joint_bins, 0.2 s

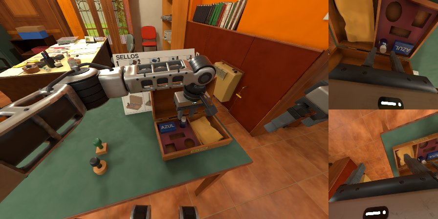R joints 101 90 -76 133 -79 98 -146, 314 -330 201, 20 4 -98, -18 98 0, 110. L joints 86 -2 -85 80 76 -95 96, 442 -80 99, 16 4 -99, -27 96 0, 39. Torso joints 330. Base. Camera 123 2 428, 73 1 -68, 2 -100 0

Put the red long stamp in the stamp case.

128 128 128 128 128 128 128 255 128 128 127 128 129 129 128 90 128 128 128 128
